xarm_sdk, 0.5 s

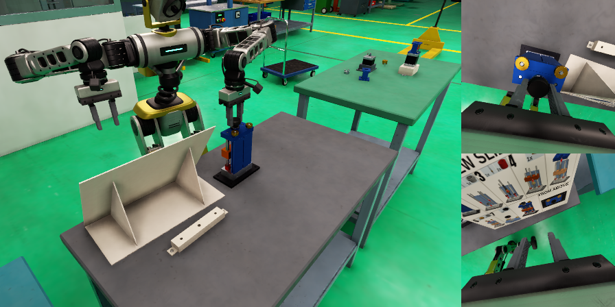R 377 -366 293, 14 0 -99, 0 -100 0, 40. L 480 31 227, 1 0 -100, 20 -98 0, 39. Base. Camera 1233 -534 703, -68 49 -55, 59 81 0
right.set_servo_cartesian([376.9, -366.4, 293.2, -180.0, -8.0, 0.3])
right.set_gripper_position(306)
left.set_servo_cartesian([480.1, 31.1, 227.4, -179.8, -0.4, 11.7])
left.set_gripper_position(304)
base.move(0.0, 0.0, 0.0)

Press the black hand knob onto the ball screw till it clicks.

right.set_servo_cartesian([376.8, -366.5, 292.8, -180.0, -8.0, 0.3])
left.set_servo_cartesian([480.3, 30.8, 221.4, -180.0, -0.4, 11.7])
left.set_gripper_position(227)
